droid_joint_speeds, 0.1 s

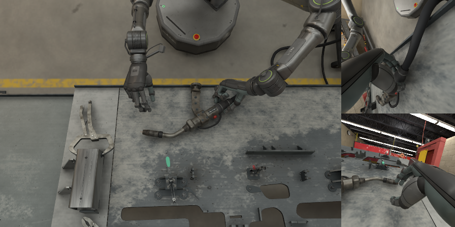R joints 91 -18 44 18 -43 24, 781 389 974, 29 68 -67, 73 29 62, 47, tips 18 23 148, 28 88 149, 7 88 149, -12 48 79, -26 47 70. L joints -9 127 88 -21 58 38, 568 600 921, 72 14 -68, 22 88 42, 42, tips 18 -26 148, 27 -86 149, 7 -86 149, -12 -48 79, -25 -46 71. Torso joints 386. Camera 852 578 2027, -10 -9 -99, -71 71 0

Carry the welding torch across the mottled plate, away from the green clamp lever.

[-0.01, 0.00, 0.02, 0.00, -0.01, 0.00, 0.58, 0.000, 0.000, 0.000, 0.000, 0.000, 0.000, 0.000, 0.000, 0.000, 0.000, 0.000, 0.000, 0.000, 0.000, 0.000, 0.01, 0.00, 0.01, 0.00, 0.00, 0.01, 0.79, 0.000, -0.036, 0.000, -0.002, 0.031, 0.000, 0.000, 0.037, 0.000, 0.000, 0.000, 0.000, 0.000, 0.000, 0.000, 0.000]
